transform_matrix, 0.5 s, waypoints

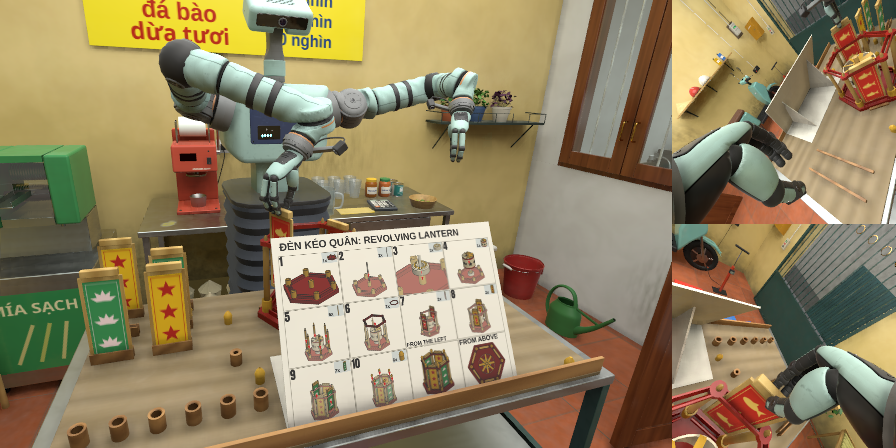R 507 -124 278, 1 -4 -100, 41 -91 4, 7, tips 14 28 104, 18 47 106, 4 48 105. L 410 367 350, 0 0 -100, -87 50 0, 29, tips 12 -19 104, 17 -60 106, 3 -60 105. Base. Camera 1237 -321 510, -87 38 -33, 39 92 3
right matrix: 0.910 0.414 0.009 0.507 0.414 -0.910 -0.039 -0.124 -0.008 0.039 -0.999 0.278; gripper: 0.007; thumb: 0.014 0.028 0.104; index: 0.018 0.047 0.106; middle: 0.004 0.048 0.105
left matrix: -0.498 -0.867 0.002 0.410 -0.867 0.498 -0.002 0.367 0.000 -0.003 -1.000 0.350; gripper: 0.029; thumb: 0.012 -0.019 0.104; index: 0.017 -0.060 0.106; middle: 0.003 -0.060 0.105
base: 0.000 0.000 0.000

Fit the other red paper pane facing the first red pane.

right matrix: 0.910 0.413 0.009 0.507 0.413 -0.910 -0.037 -0.125 -0.007 0.038 -0.999 0.264; gripper: 0.000; thumb: 0.015 0.038 0.100; index: 0.018 0.041 0.103; middle: 0.004 0.044 0.104
left matrix: -0.498 -0.867 0.001 0.410 -0.867 0.498 -0.001 0.367 0.000 -0.001 -1.000 0.350; thumb: 0.012 -0.018 0.104
